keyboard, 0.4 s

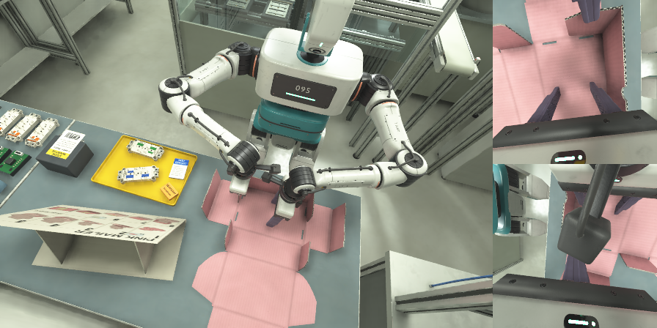R 48 760 402, 6 97 23, -24 23 -94, 0. L 158 835 334, -13 99 3, 25 0 97, 75. Base. Camera 1701, 7 84 54, 100 -8 0

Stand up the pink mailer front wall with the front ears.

L> d1 r83 w15 x24
